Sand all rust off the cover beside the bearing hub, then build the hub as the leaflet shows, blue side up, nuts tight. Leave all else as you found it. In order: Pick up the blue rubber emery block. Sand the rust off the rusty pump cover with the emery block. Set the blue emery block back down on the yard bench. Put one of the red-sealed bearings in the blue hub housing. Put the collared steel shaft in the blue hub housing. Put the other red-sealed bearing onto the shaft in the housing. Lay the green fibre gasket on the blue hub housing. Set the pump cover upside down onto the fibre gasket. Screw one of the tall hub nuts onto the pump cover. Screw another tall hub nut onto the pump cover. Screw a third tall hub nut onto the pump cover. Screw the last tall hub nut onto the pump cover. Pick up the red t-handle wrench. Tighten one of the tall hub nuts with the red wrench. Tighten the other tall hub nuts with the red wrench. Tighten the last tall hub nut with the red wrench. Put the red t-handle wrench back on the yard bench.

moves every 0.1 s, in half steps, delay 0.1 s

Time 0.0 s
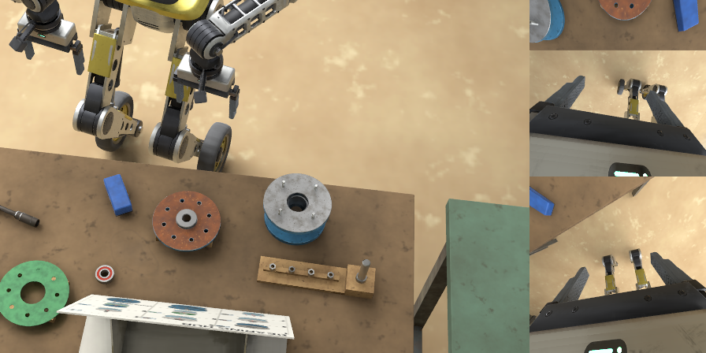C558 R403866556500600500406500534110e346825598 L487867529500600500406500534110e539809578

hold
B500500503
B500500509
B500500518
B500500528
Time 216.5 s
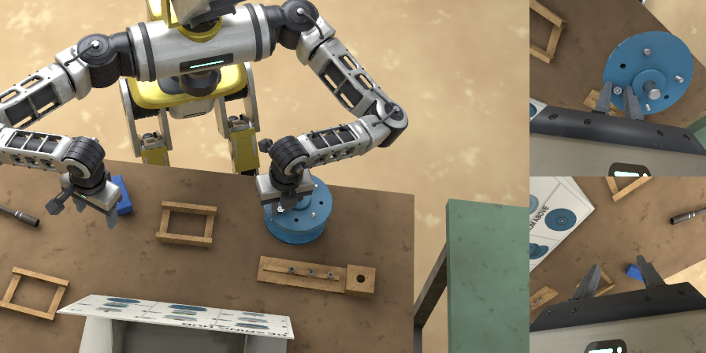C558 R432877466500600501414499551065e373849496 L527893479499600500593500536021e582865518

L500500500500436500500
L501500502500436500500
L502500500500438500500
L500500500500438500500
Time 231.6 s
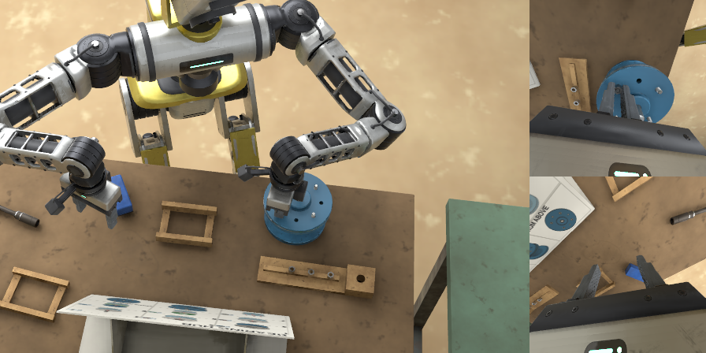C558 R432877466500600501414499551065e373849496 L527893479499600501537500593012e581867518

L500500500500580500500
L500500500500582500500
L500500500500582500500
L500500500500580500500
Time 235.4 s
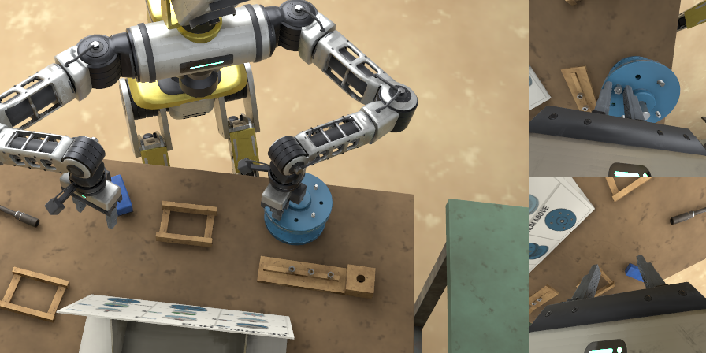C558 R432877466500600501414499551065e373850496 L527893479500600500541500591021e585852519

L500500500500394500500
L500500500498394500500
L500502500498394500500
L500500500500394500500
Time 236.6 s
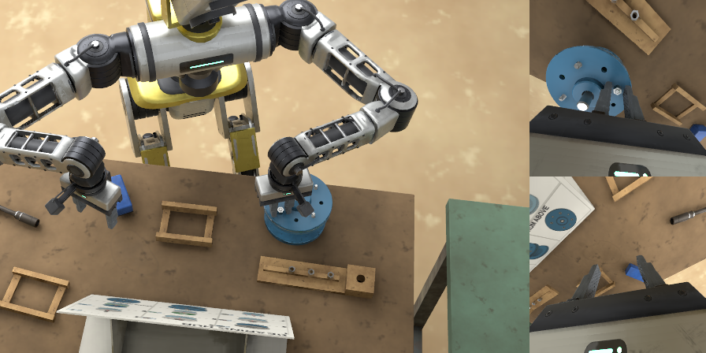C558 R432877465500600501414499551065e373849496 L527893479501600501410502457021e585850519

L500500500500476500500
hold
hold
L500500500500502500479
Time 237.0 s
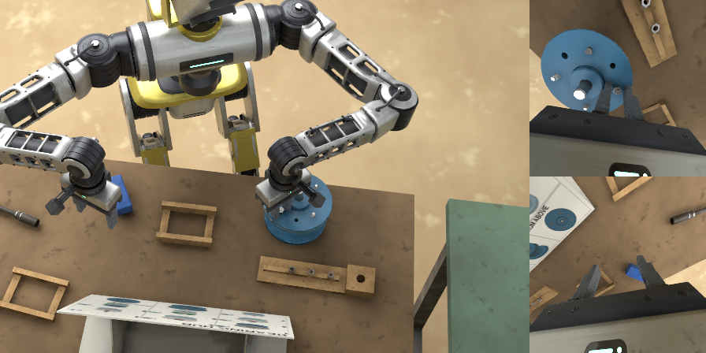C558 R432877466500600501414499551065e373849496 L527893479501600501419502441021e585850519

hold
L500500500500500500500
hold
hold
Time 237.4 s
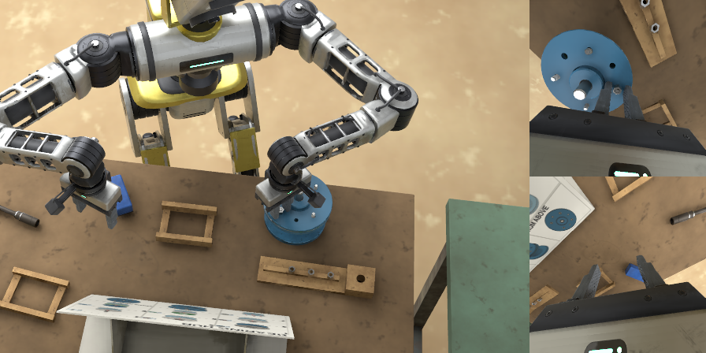C558 R432877466500600501414499551065e373849496 L527893479501600501419502441013e585850519

hold
hold
hold
L500500500500520500500
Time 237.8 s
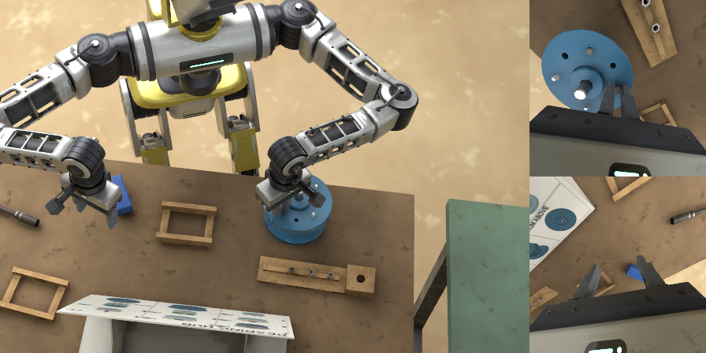C558 R432877466500600501414499551065e373849496 L527893479501600501419502441012e585850519

L500502500500558500500
L498504500502584500500
L498504500502594500500
L500504500502594500500
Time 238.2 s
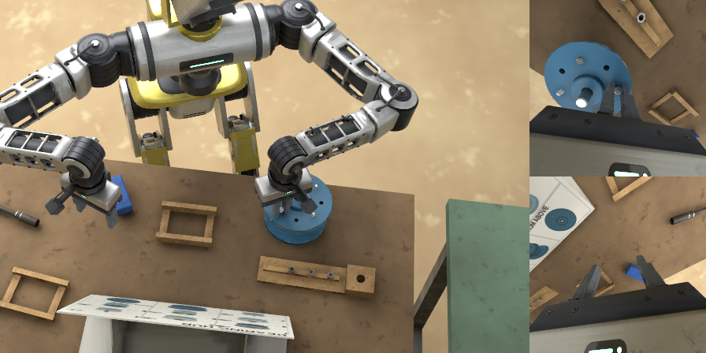C558 R432877466500600501414499551065e373849496 L527893479501600501404502473012e585851519

L500504500501594502500
L500504500501596502500
L500502500502596500500
L500502500500594500500
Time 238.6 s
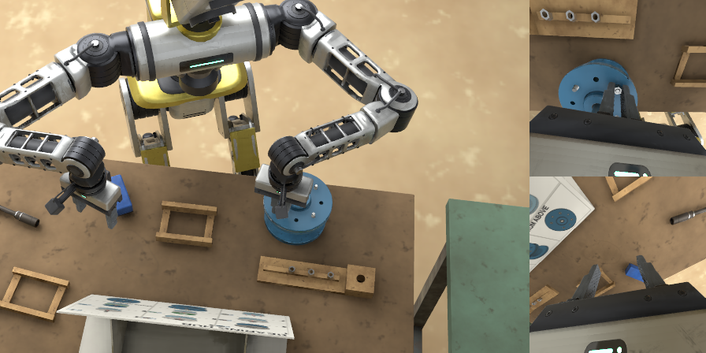C558 R432877466500600501414499551065e373849496 L527894479501600501409501542012e585852519

L500502500500594500500
L500504500502594500500
L500502500502596500500
L500502500502596500500
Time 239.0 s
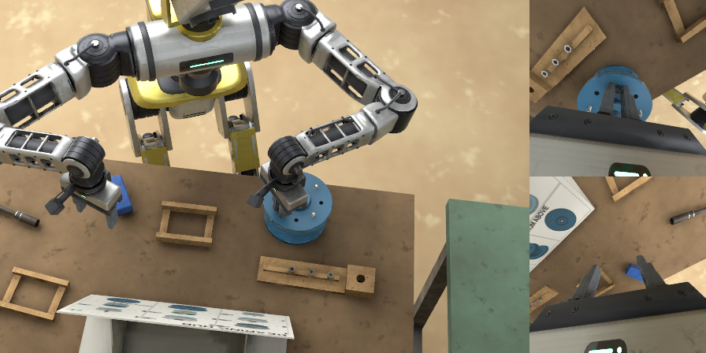C558 R432877466500600501414499551065e373849496 L527894479501600500457500590012e585853519

L500502500500596500500
L500504500500590500500
L500500500500480500500
hold
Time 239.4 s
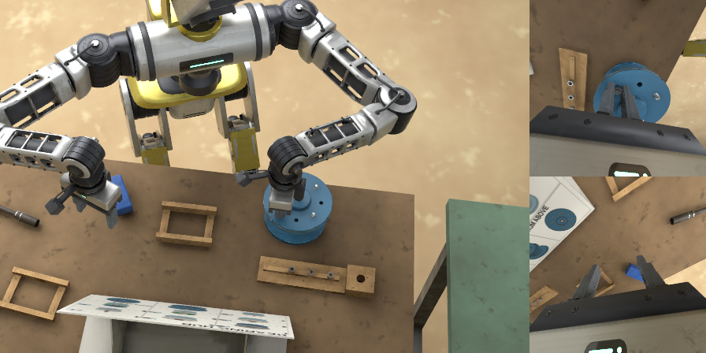C558 R432877466500600501414499551065e373849496 L527894479501600500523500597014e585853519

hold
hold
hold
L500500500500500500515
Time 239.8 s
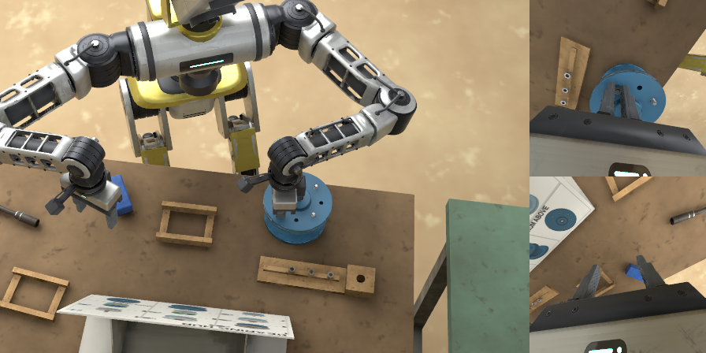C558 R432877466500600501414499551065e373849496 L527894479501600500498500600012e585854519

L500500500500500500509
hold
hold
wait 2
L500496500
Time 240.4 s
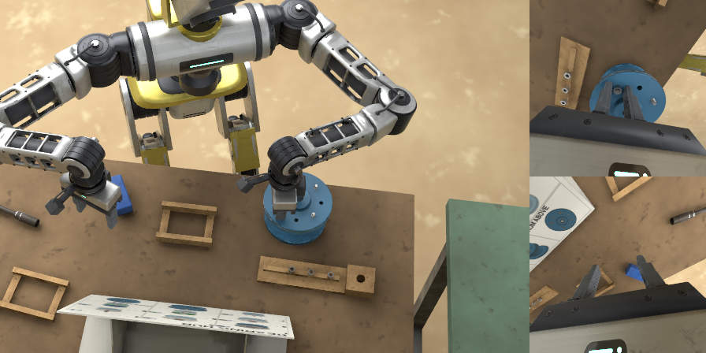C558 R432877466500600501414499551065e373849496 L527894479501600500498500600021e585854519

L500484500e502474500
Re500500502 L500472500500498500500e502458500
L500464498500490500500
L501462496500478500500
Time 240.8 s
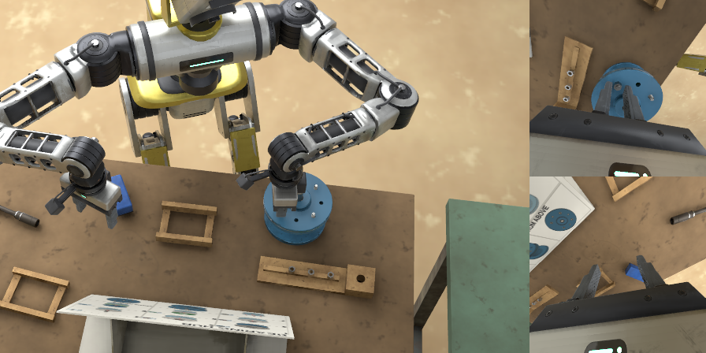C558 R432877466500600501414499551065e372849496 L527888479501600500495500600021e585848519

L502468490500458500500e498476500
L503476486500442500500e498462501
L504480484500434502500
L505482481500432502505
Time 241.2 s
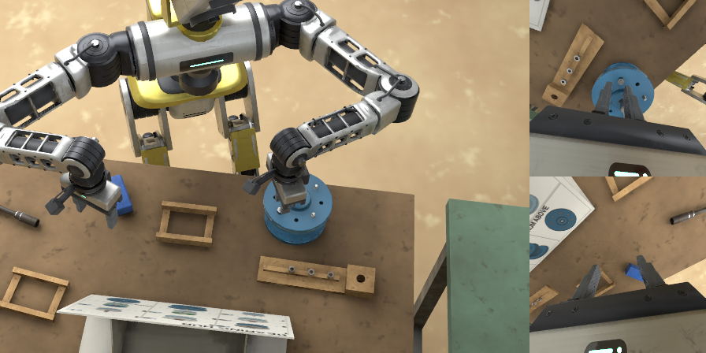C558 R432877466500600501414499551065e373849496 L528883476501600500458500591021e584841519

L506490475500432500500e493486496
L507498471500432500500
L508500469500432500500
L510502467500432500500
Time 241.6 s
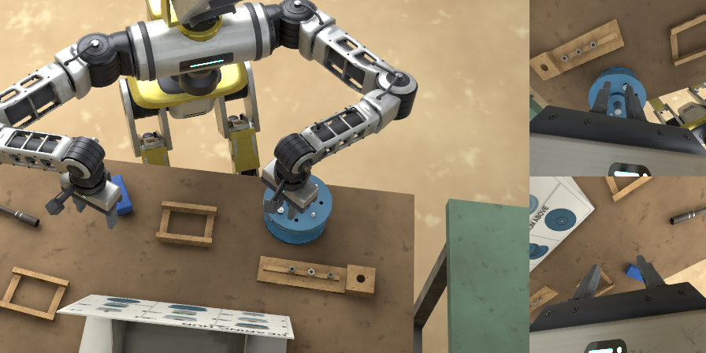C558 R432877466500600501414499551065e373849496 L529881470500600501419500559026e582839517

L510504465499432498500
L509506465498432500500
L509512465500432500500
L508518467500432500500e486500490
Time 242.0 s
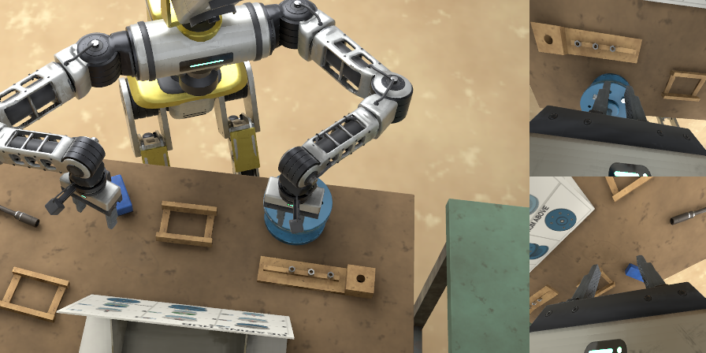C558 R432877466500600501414499551065e373849496 L531883463500600501401500512026e580840515

L506526468500432500500
L506528468498432500500
L508532469500432500500
L509534471500434500500
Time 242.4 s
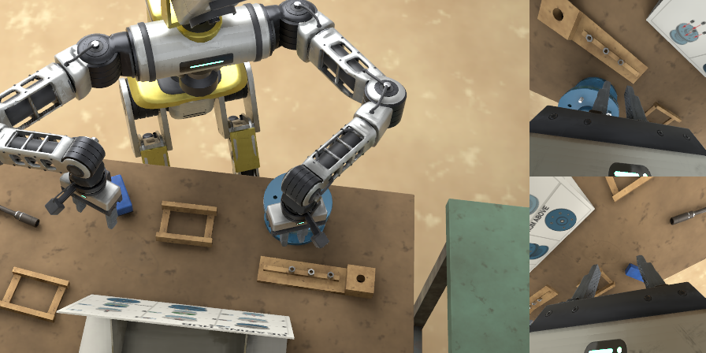C558 R432877466500600501414499551065e373849496 L533889457500600501407501462026e576842513

L508536475500438500500e490510491
L505540479498444500500
L503544488498458500500
L499546498500472498500
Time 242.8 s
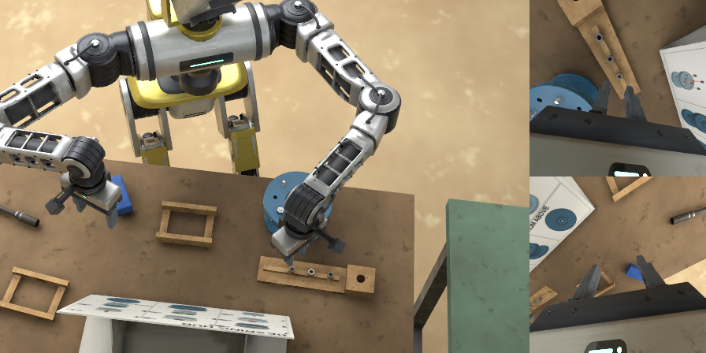C558 R432877466500600501414499551065e373849496 L534897452500600501430501429026e575845511

L500536500500480498500
L500524500500486500500
L500512500
hold
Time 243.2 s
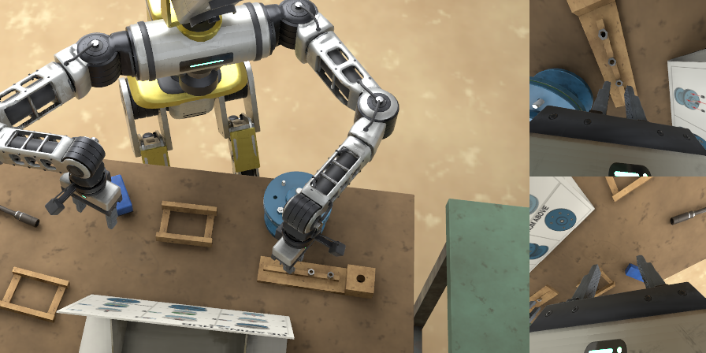C558 R432877466500600501414499551065e373849496 L534903452500600501438501422026e574848511

hold
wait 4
L500504500
L500510498500500500503
L501516496
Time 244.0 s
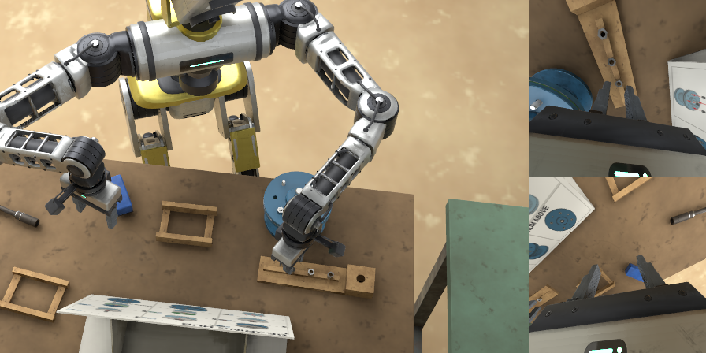C558 R432877466500600501414499551065e373849496 L534904452500600501437501422028e574848511

L499518496500500500496
L499520498
L500520500
L502516500
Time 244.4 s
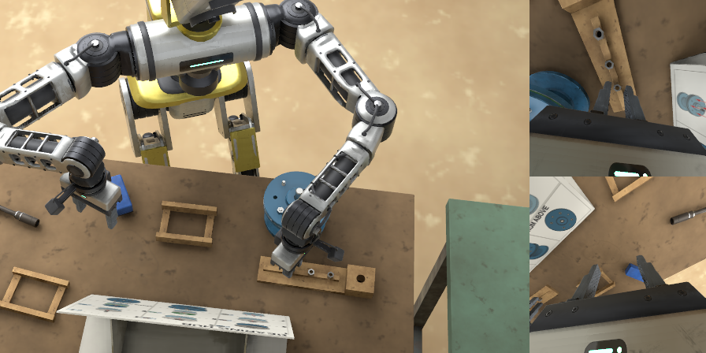C558 R432877466500600501414499551065e373849496 L534908452500600501437501422024e574851511

L502510500
hold
L500502500
hold
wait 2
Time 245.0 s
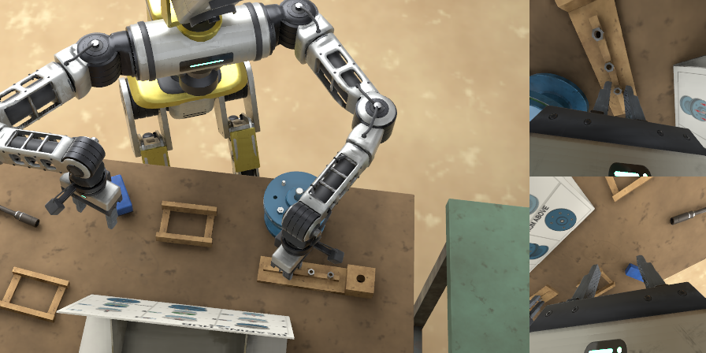C558 R432877466500600501414499551065e373849496 L534909452500600501437501422024e574851511

hold
hold
hold
L498500501
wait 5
L500500500500500500476
hold
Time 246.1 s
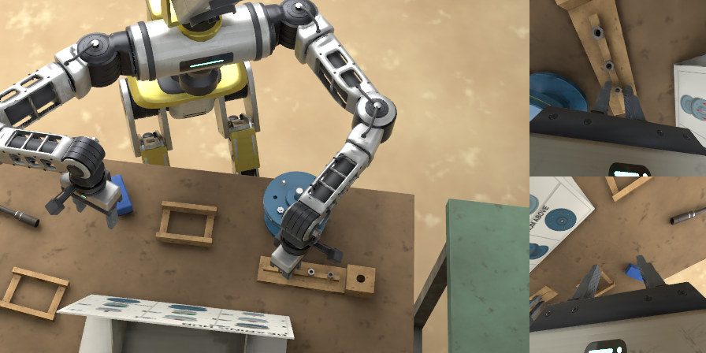C558 R432877466500600501414499551065e373849496 L534909452500600501437501422024e574851511

hold
hold
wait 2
L500486500
L502470500
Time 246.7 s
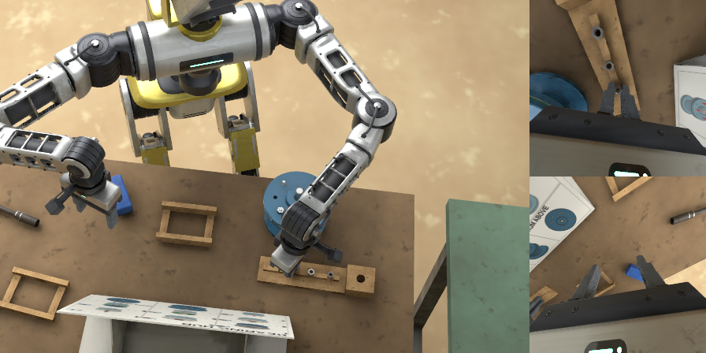C558 R432877466500600501414499551065e373849496 L534909452500600501437501422012e574851511

L502456500
L501448504e503470503
L503446515
L508446527
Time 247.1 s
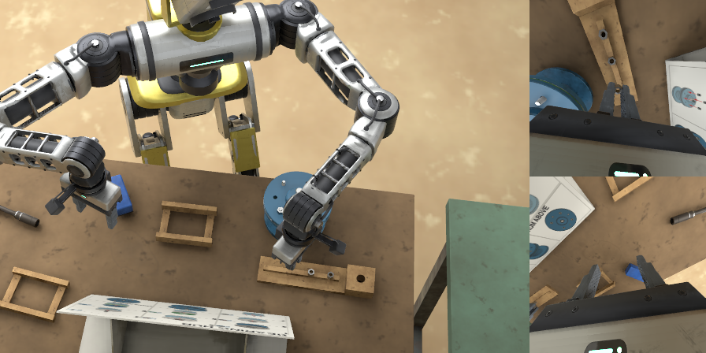C558 R432877465500600501414499551065e372849496 L534898453500600501437501422012e575845512

L510448533
L512448536
L511448538
L515452541
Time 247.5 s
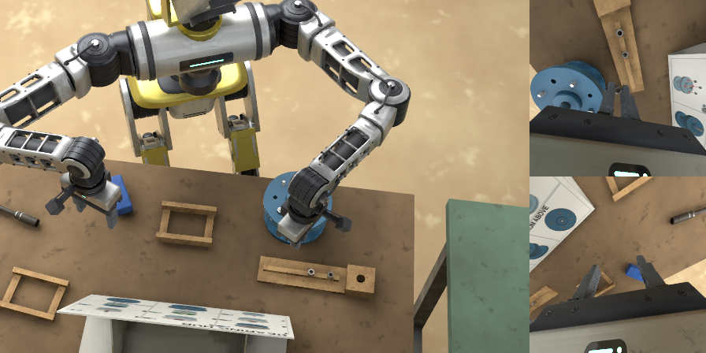C558 R432877466500600501414499551065e372849496 L536888460500600501437501422012e580842515

L517464547e532478530
L518480554
L519490558
L520494561
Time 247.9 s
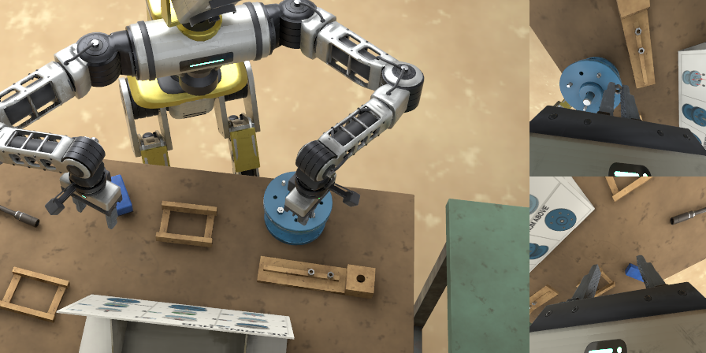C558 R432877466500600501414499551065e372849496 L540882470500600501437501422012e587838521

L522496563
L520496562
L520496561
L519498558
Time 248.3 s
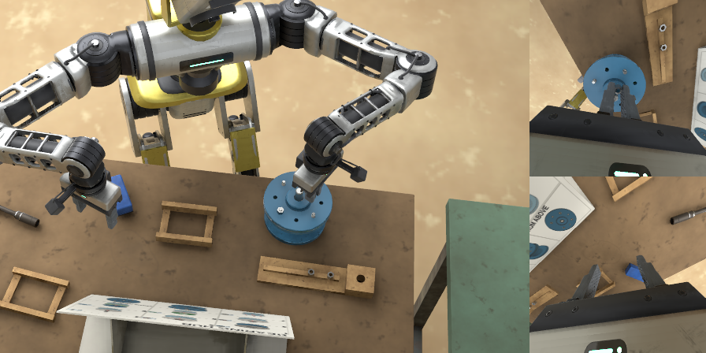C558 R432877466500600501414499551065e372849496 L545881485500600500437501422012e597839533

L518504554
L516514545
L508528527
L502538509
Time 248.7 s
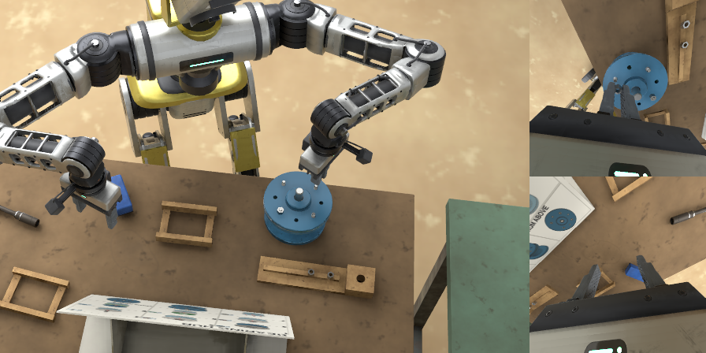C558 R432877466500600501414499551065e372849496 L548882494500600501437501422012e601840539

L500536500
L500526500
L500514502
hold
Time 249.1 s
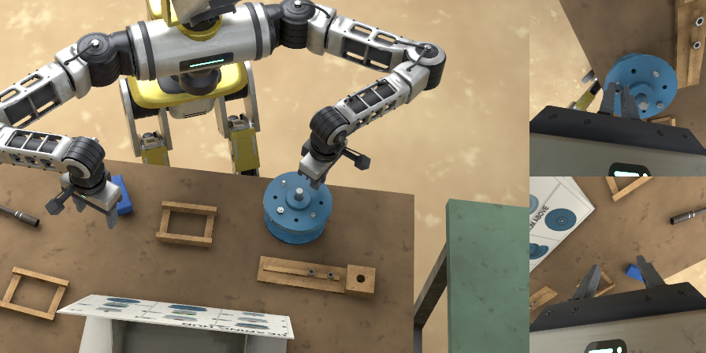C558 R432877466500600501414499551065e372849496 L548889495500600501437501422012e602843540

hold
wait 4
L498502501e500492502
L498504501
L498502501
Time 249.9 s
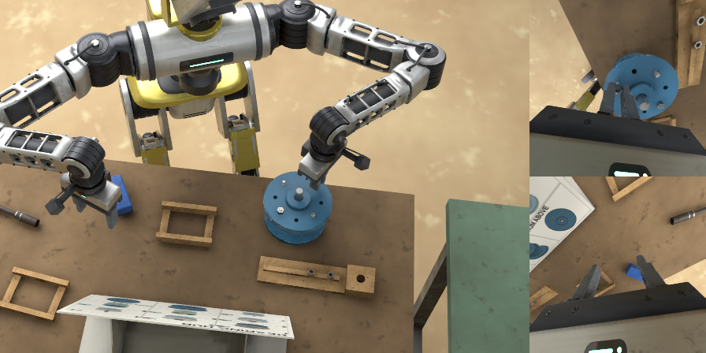C558 R432877466500600501414499551065e373850496 L548890495501600501437501422012e602842541

hold
hold
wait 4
L500500502
hold
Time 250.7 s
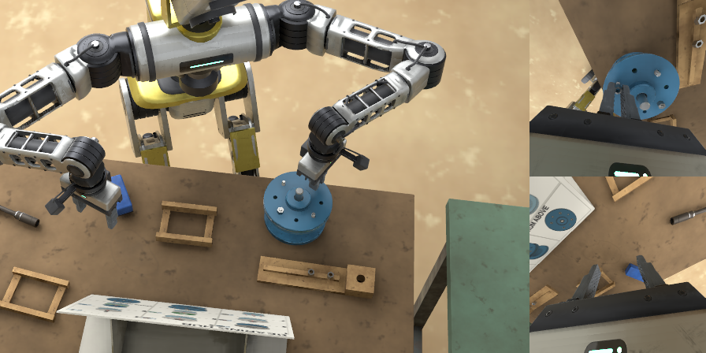C558 R432877466500600501414499551065e373849496 L547890495500600501437501422012e602842541

L500500502
hold
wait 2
L500502500
L500504500
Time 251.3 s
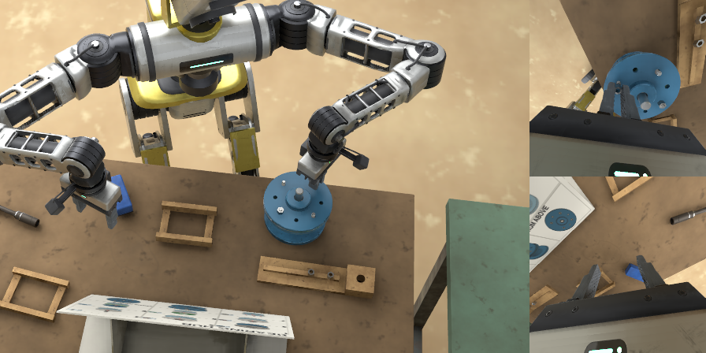C558 R432877466500600501414499551065e373849496 L547890495500600501437501422012e602842541

L500506500
L500506500
L500504500
L500504500
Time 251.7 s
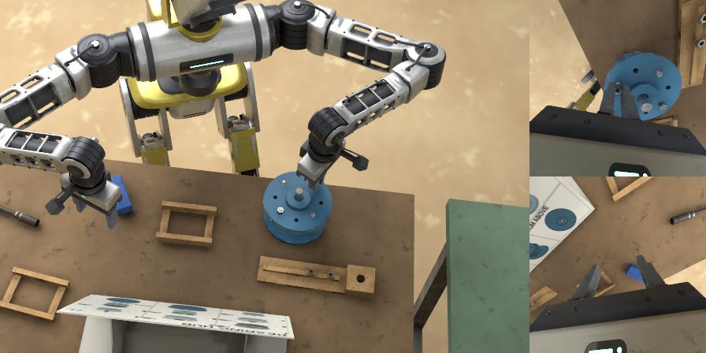C558 R432877466500600501414499551065e373849496 L547891495500600501437501422012e602843541

L500504500
hold
L500506500
hold
L500504500
L500504500500500500500
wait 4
L500506500
hold
hold
hold
L498504500
L500504502
L501506502
hold
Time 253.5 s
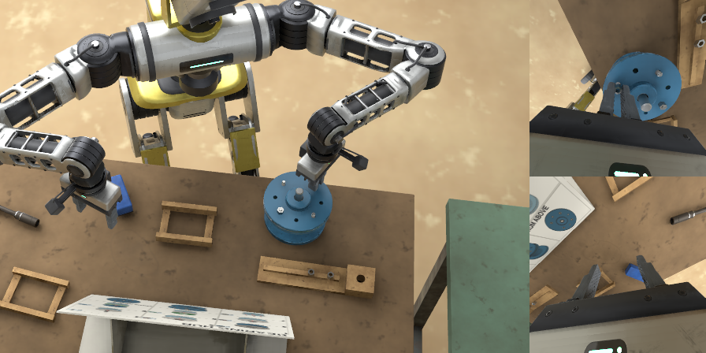C558 R432877466500600501414499551065e373849496 L547891495501600500437500422012e602843541

L504504501
hold
L504506499
L500506498
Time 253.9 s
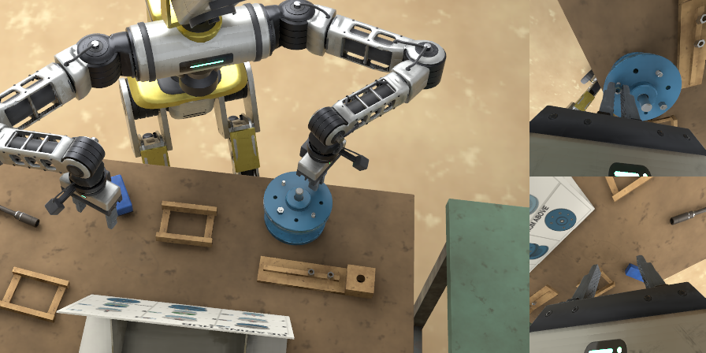C558 R432877466500600501414499551065e373849496 L547891495500600500437500422012e602843541

hold
L502502500
L502502500
L502504500
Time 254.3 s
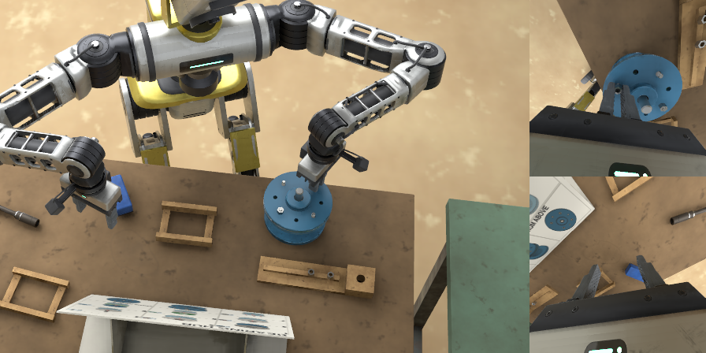C558 R432877466500600501414499551065e373849496 L547892495500600501437501422012e602843541

L502506500
L500506500
L502506500
L500506500
L500508500500500500500
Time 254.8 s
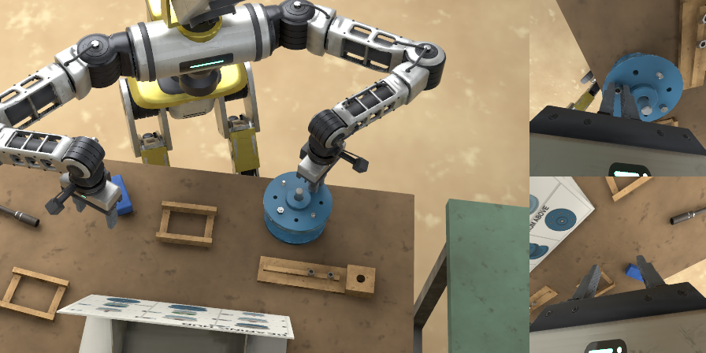C558 R432877466500600501414499551065e373849496 L547892495500600501437501422012e602844541

hold
L500506500501500502500
hold
hold
L500504500
L500500500
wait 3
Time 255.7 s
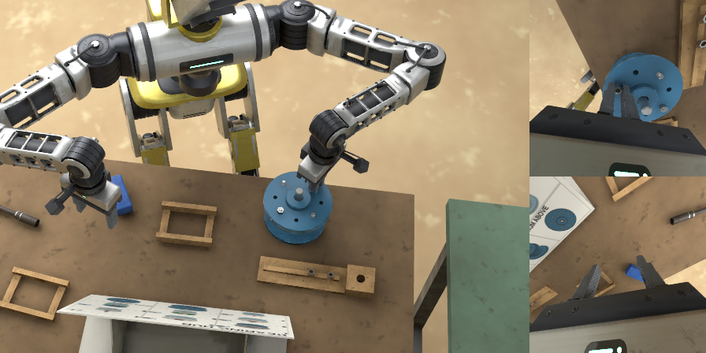C558 R432877466500600501414499551065e373849496 L547892495499600501437500422012e602844541

hold
L500502500500514500500
L500502500500550500500
L500504500500582500500
L500504500500594500500
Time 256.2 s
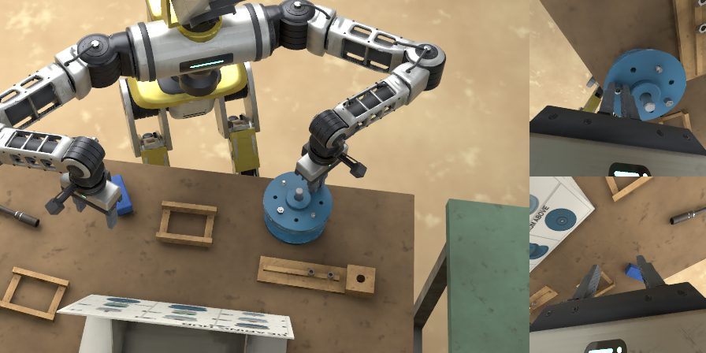C558 R432877466500600501414499551065e373849496 L547892495500600501421500439012e602844541

L500504500500596502500
L500504500500596502500
L500504500500596502500
L500504500500594502500
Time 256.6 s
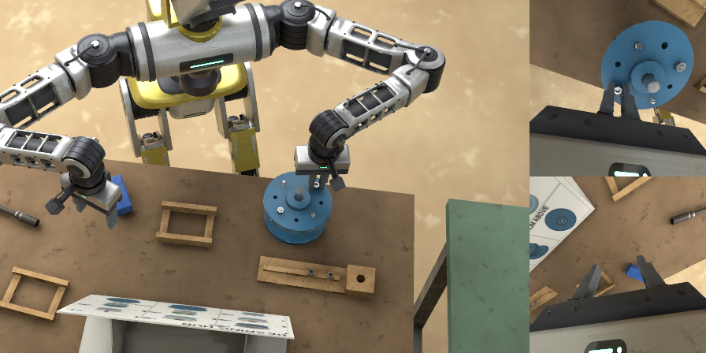C558 R432877466500600501414499551065e373849496 L547892495500600501400500504012e602846541

L500504500498594501500
L498504500498596501500
L498504500500596500500
L498504500500596500500
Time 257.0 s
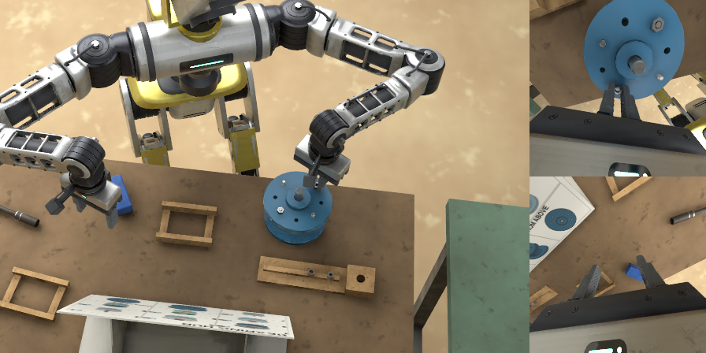C558 R432877466500600501414499551065e373849496 L547892494500600500426500567012e602848541

L498504500500596502500
L498504500500596502500
L498504500500596502500
L498504500500596502500
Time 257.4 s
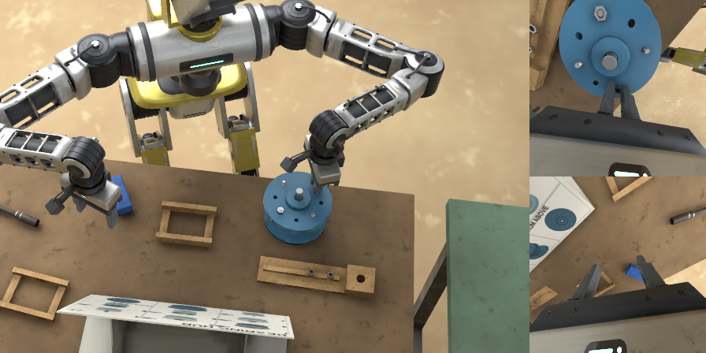C558 R432877466500600501414499551065e373849496 L547893494500600500486500599012e602849540

L498504500500596502500
L498504500500596502500
L498504500500596502500
L498504500500596502500
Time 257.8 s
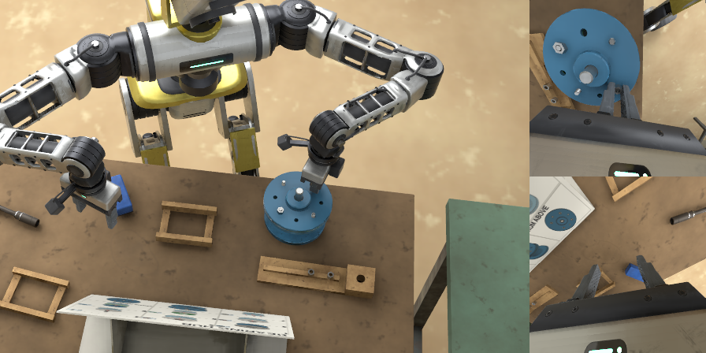C558 R432877466500600501414499551065e373849496 L547893494499600500553500585012e602851540

L498504500500596502500
L498504501500596502500
L500504502500596502500
L500504502500598502500
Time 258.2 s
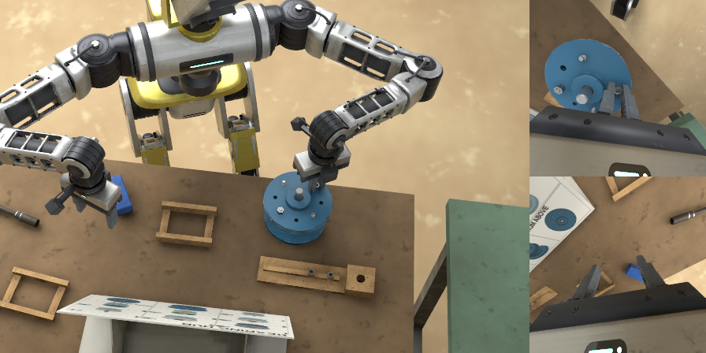C558 R432877466500600501414499551065e373849496 L547893494499600501595501531012e602852540

L500504502500582502500
L500504502500546500500
hold
hold
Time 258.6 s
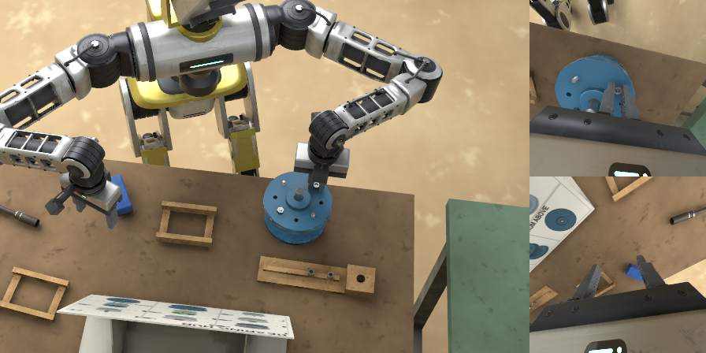C558 R432877466500600501414499551065e373849496 L547893495499600501599501485012e601853540

L500500500500500500514
L500502500500500500508
hold
L500500502500494500500
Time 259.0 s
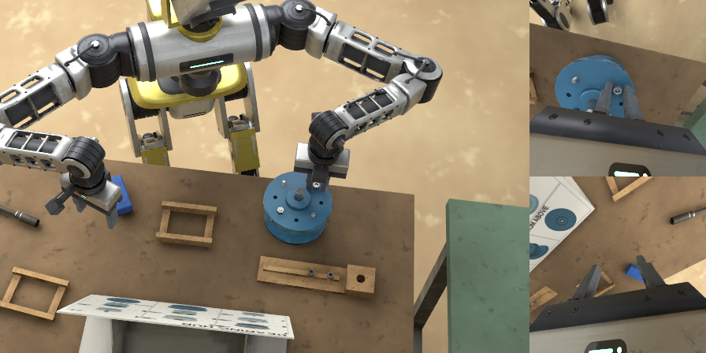C558 R432877466500600501414499551065e373849496 L547893495499600501599501485020e601853540

L500498500500454500500
L500498500500412500500
L500500500500390500500
L500500500500386500500
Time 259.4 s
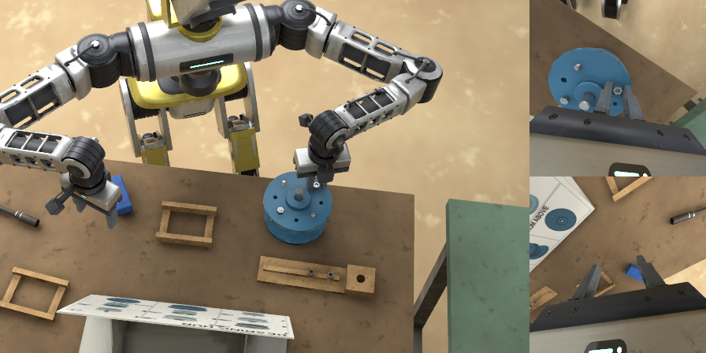C558 R432877466500600501414499551065e373849496 L547893495499600500596501527020e601853540

L500500500502386500500e501492502
L500500500502386500500
L500500500500386498500
L500502500500386498500
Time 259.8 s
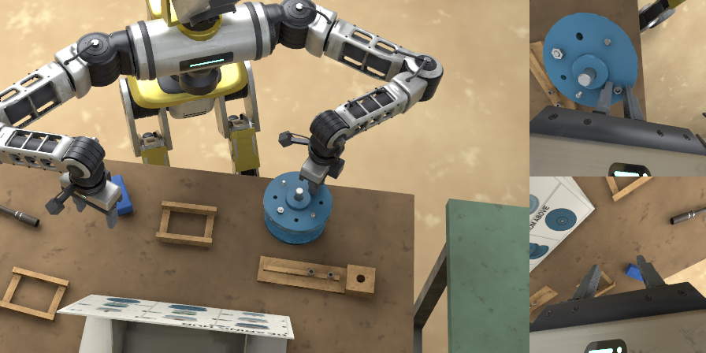C558 R432877466500600501414499551065e372849496 L547893494499600500544500590020e602852540

L500500500500386500500
L500500500502386500500e502492500
L500500500502386500500
L500500500500386498500
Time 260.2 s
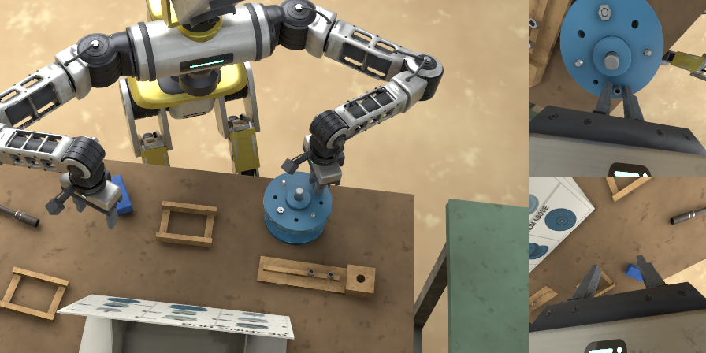C558 R432877466500600501414499551065e373849496 L547893494499600500462499593020e602852540

L500500500500388498500
L498502500502388500500
L498500500502386500500
L500500500500386500500e501492502
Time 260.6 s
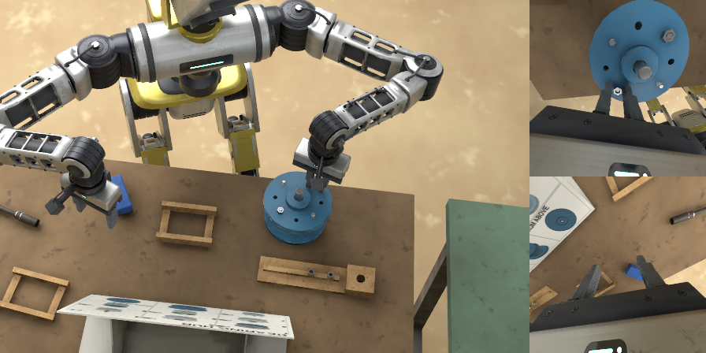C558 R432877465500600501414499551065e373850496 L547893494500600501403499524020e602851540

L500500500500386500500
L500500500500386500500
L500500500502386500500
L500500500502394499500
